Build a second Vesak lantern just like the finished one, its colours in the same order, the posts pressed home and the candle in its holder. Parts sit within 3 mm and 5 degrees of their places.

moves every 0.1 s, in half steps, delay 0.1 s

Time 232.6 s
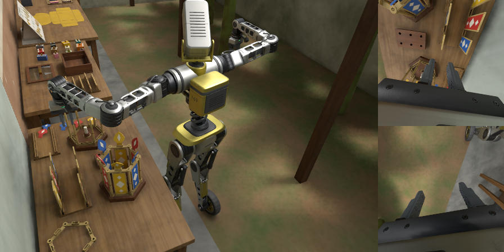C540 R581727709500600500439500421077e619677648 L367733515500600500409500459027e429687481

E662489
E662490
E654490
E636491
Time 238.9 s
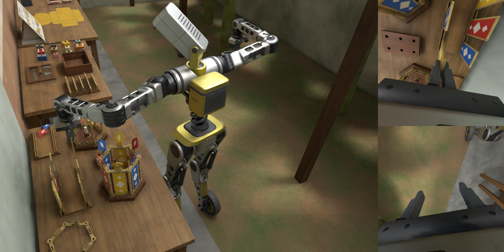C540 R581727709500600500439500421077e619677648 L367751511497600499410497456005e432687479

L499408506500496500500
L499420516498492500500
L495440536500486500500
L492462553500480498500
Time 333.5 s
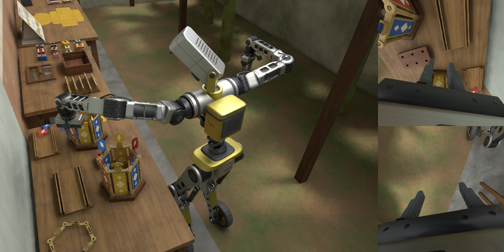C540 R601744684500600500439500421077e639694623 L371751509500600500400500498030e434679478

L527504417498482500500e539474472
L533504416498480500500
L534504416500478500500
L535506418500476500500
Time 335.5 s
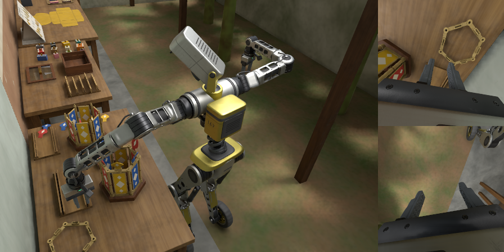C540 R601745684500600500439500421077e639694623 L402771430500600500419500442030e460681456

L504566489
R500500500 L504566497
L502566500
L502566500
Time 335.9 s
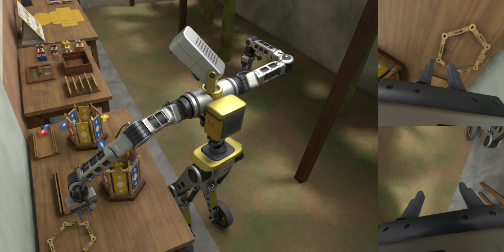C540 R601745684500600500439500421077e639694623 L403785427500600500419500442030e457690454

L500562500
L500554500e477532507
L500542498
L500528498
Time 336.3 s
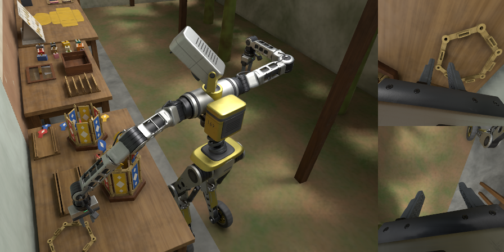C540 R601745684500600500439500421077e639694623 L403798427500600500419500442030e453698454

L500514500
hold
hold
hold
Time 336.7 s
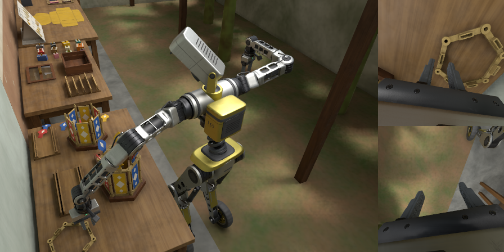C540 R601745684500600500439500421077e639695623 L404802427500600500419500442030e451701455

L498504500
L498508500500500500496
L498516500
L498522500
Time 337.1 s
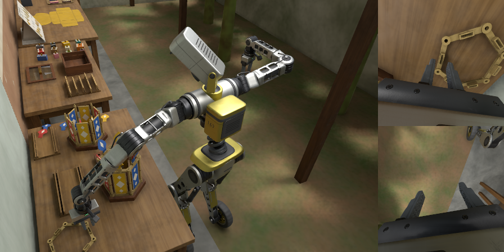C540 R601745684500600500439500421077e639695623 L403803427499600500419500442026e451701455

L496526501e496526499
L496526501
L498522500
L500518500500502500503e500518498
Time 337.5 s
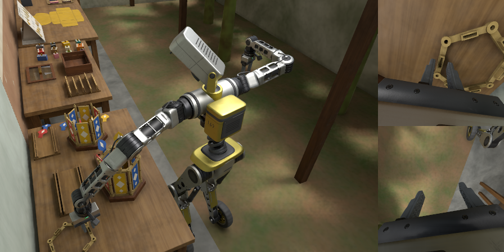C540 R601745684500600500439500421077e639694623 L403808427500600500419500442026e450706455

L500518500
L500518500500500500496e502520498
L500514500
Re500504502 L500508500e506510497
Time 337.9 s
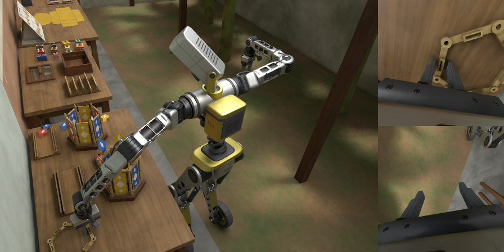C540 R601745684500600500439500421077e639694623 L402812427500600500418500442025e450710455

hold
hold
hold
L500500500
hold
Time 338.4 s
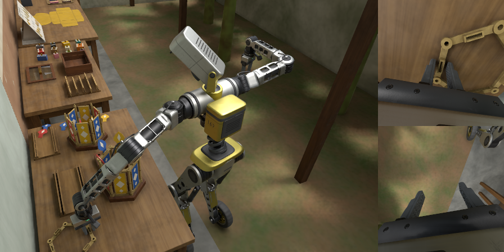C540 R601745684500600500439500421077e640695623 L403813427500600500418500442025e450711455

hold
L500500500500500500475
hold
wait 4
L500496500
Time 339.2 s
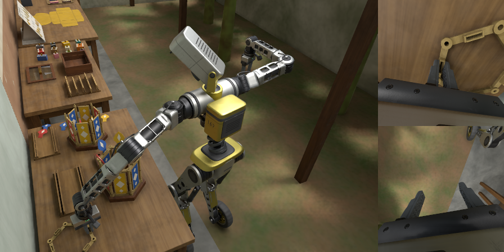C540 R601745684500600500439500421077e640695623 L403813427500600500418500442010e450711455

L500490500
L500486500
L500482500
L500480500
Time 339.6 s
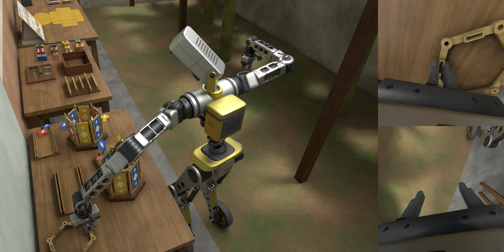C540 R601745684500600500439500421077e640695623 L402811428500600500418500442010e451710454

L500480498
L500484500
L500490500
L500494500
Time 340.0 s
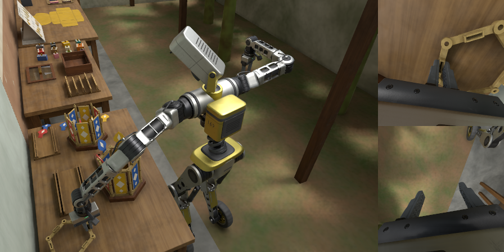C540 R601745684500600500439500421077e640695623 L402807427500600500418500442010e452707454

hold
hold
hold
L500494500
L500484500
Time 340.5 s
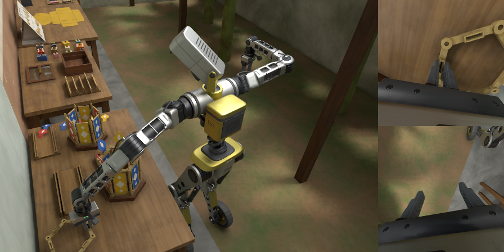C540 R601745684500600500439500421077e640695623 L402806427500600500418500442010e452707453

L502468500
L500454500
L498442500
L498434500
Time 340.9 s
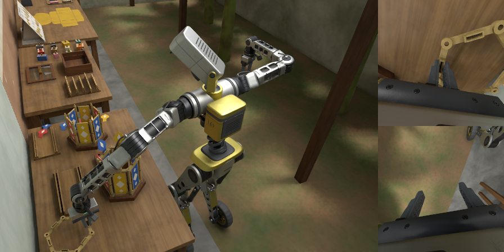C540 R601745684500600500439500421077e640695623 L402799427500600500418500442010e455702453

L500430502
L499430506
L496432513
L496430519
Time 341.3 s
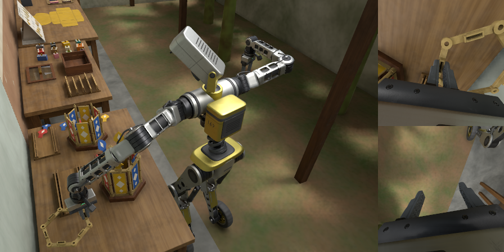C540 R601745684500600500439500421077e640695623 L402784428500600500418500442010e459694452

L494430524
L493428528
L492430532e509456515
L490432533
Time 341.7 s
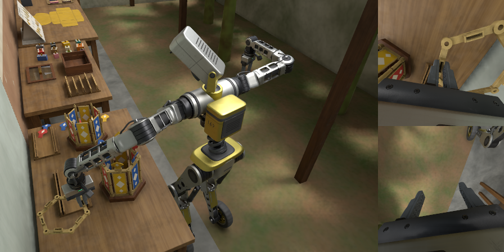C540 R601745684500600500439500421077e640695623 L401769434500600500418500442010e463685453

L490436531
L493444526
L495462517
L496478511
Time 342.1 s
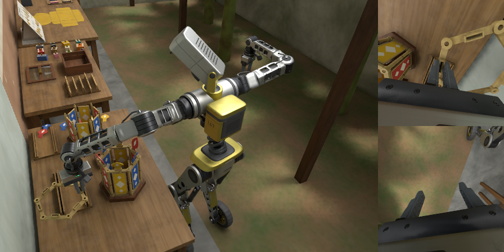C540 R601745684500600500439500421077e640695623 L399756440500600500418500442010e465678456

L497490507
hold
L500500500
hold
B502500500
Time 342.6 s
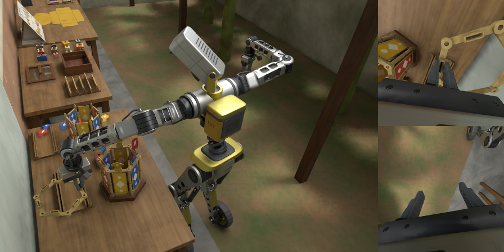C540 R601745684500600500439500421077e640695623 L399754441500600500418500442010e465676456

B510500500
B524500500
B539500500
B550500501
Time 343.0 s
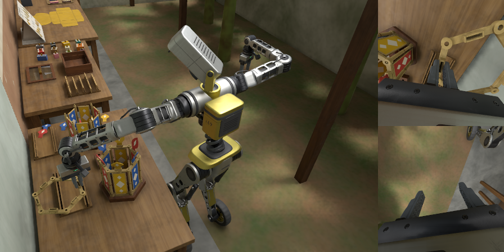C540 R597744688500600500439500421077e637695626 L395754445499600501418500442010e463676460

B553500501
L500500500 B550500500
B540500500
B526500500
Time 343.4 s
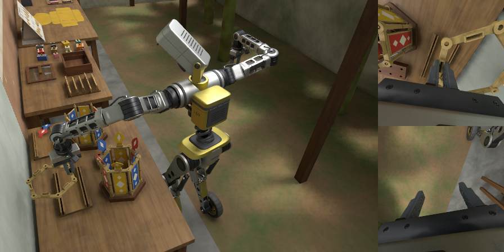C540 R583745706500600500439500421077e623695643 L381754462500600500418500442010e449676476

hold
hold
hold
hold
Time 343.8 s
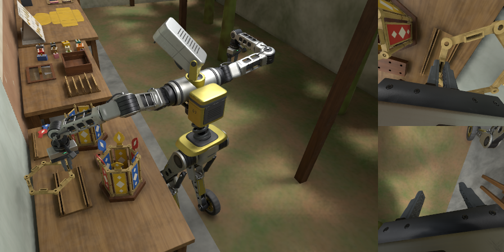C540 R581744709500600500439500421077e619695648 L379754465500600500418500442010e445676481

hold
hold
hold
L500500508
L498500521
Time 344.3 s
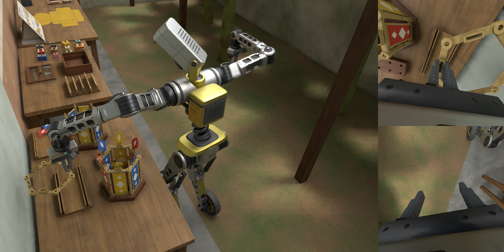C540 R581745709500600500439500421077e619695648 L379754465500600500418500442010e445676481

L493498540
L491498557
L488498574
L488500584
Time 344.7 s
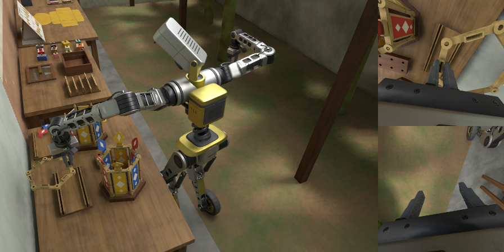C540 R581745709500600500439500421077e619695648 L377754473500600500418500442010e445675482

L489500588
L489500588e481484520
L490498587
L490498587
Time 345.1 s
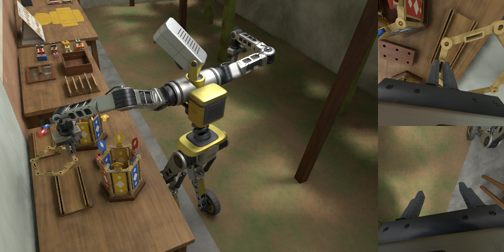C540 R581745709500600500439500421077e619695648 L375754491500600500418500442010e441671486

L493500589
L495500589502498500500
L497500588502496500500
L499500588500496500500e470492524
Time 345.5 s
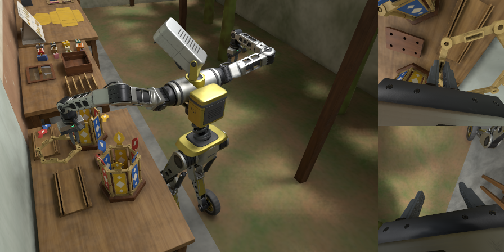C540 R581745709500600500439500421077e619695648 L373754510500600500419500442010e436670490

L499500588500496500500
L499502588500496500500
L499502588
L499500588502496502500e465504529
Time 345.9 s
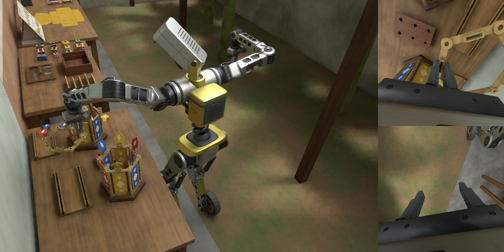C540 R581745709500600500439500421077e619695648 L373754529500600500421500439010e429669495

L499500588
L501500587500496500500
L499500588500496500500e459508541
L499502588
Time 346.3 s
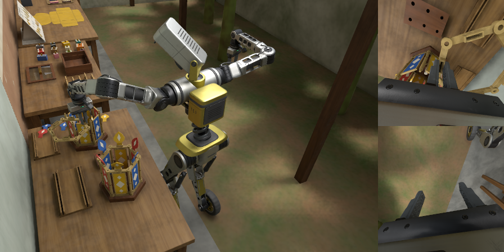C540 R581745709500600500439500421077e619695648 L373754548500600500422500437010e421671502

L499502588502496500500
L499500588e465498560
L497500588500496502500
L497498588500496502500
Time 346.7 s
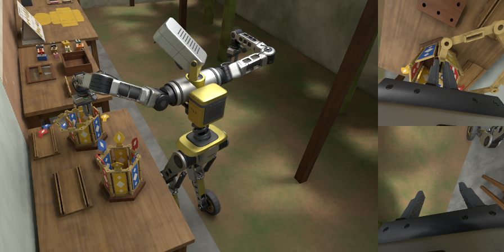C540 R581744709500600500439500421077e619695648 L373754566500600500424500435010e413672513

L497500588
L496500586502498500500
L497504578502496500500
L498506565
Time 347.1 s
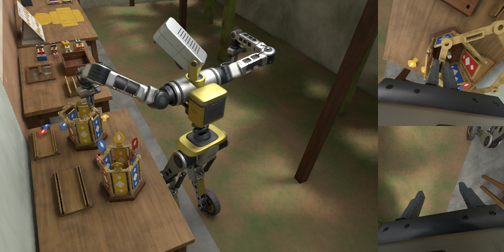C540 R581745709500600500439500421077e619695648 L372755585500600500426500433010e407670529

L500510543e490510534
L501514524
L500516510
L498516502
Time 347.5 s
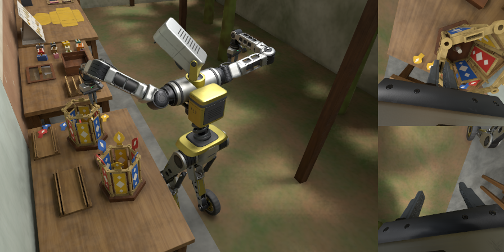C540 R581745709500600500439500421077e619695648 L372757595500600500427500432010e405672538

L500512500
hold
L500502498
hold
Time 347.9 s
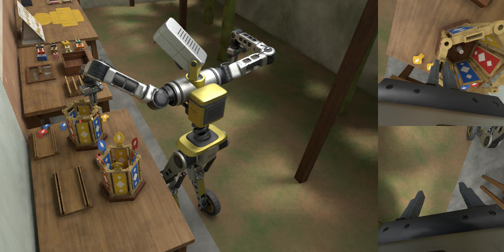C540 R581745709500600500439500421077e619695648 L372759595500600501427500432010e404673539

hold
L500500500
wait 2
L502502500
L502504498498498502500
hold
L500500500500500500500
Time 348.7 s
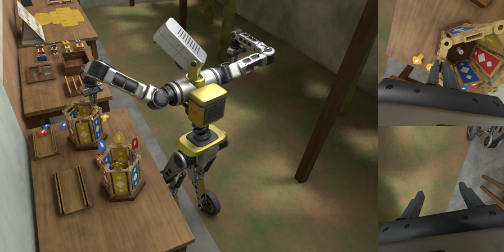C540 R581745709500600500439500421077e619695648 L372760595499600500427500432010e405673539

hold
hold
L500502500
hold
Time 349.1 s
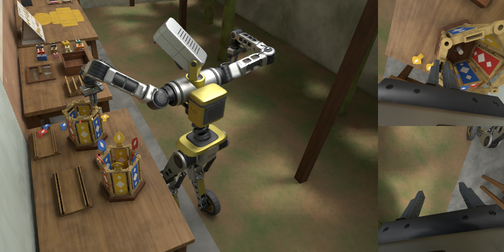C540 R581745709500600500439500421077e619695648 L372760595500600500427500432010e405673539

L500504498
L502504498
L502504500
L500504500
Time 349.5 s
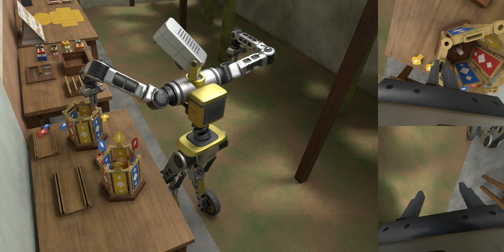C540 R581745709500600500439500421077e619695648 L372761595500600500427500432010e404673539

L500504500
L500504500
L500504500
L500506500
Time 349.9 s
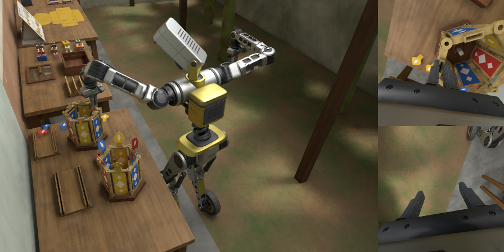C540 R581745709500600500439500421077e619695648 L372762595500600500427500432010e404673539

hold
L500502500
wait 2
L500502500
hold
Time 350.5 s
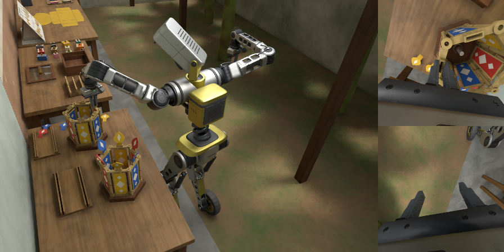C540 R581745709500600500439500421077e619695648 L372763595500600500427500432010e404674539

L500504500
L500506500
L500506500
L500506500
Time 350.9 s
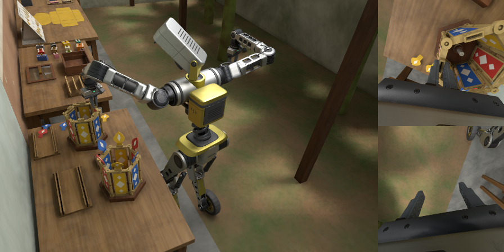C540 R581745709500600500439500421077e619695648 L372764595500600500427500432010e404674539

L500506500
hold
hold
L500504500
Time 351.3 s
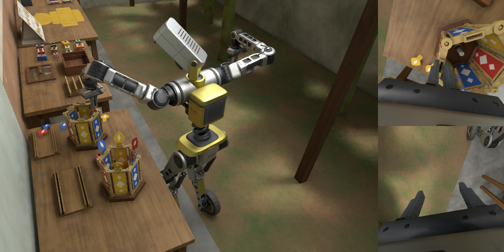C540 R581745709500600500439500421077e619695648 L372764595499600500427500432010e404674540

L500502500500500500520
hold
hold
hold
